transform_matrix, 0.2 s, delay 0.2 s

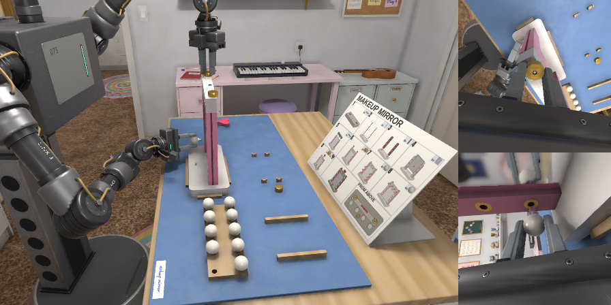R 450 104 882, 69 70 -15, 5 -25 -97, 28. L 511 117 1135, 0 -1 -100, 87 -49 0, 25. Base. Camera 672 -888 1386, -8 87 -48, 100 9 0
right matrix: 0.718 0.052 0.695 0.450 -0.663 -0.253 0.704 0.104 0.212 -0.966 -0.147 0.882; gripper: 0.028
left matrix: 0.488 0.873 0.000 0.511 0.873 -0.488 -0.006 0.117 -0.005 0.003 -1.000 1.135; gripper: 0.025
base: 0.000 0.000 0.000

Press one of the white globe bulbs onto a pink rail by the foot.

right matrix: 0.719 0.051 0.694 0.453 -0.662 -0.255 0.705 0.105 0.213 -0.966 -0.149 0.881; gripper: 0.000
left matrix: 0.487 0.873 0.002 0.512 0.873 -0.487 -0.006 0.117 -0.005 0.005 -1.000 1.135; gripper: 0.000
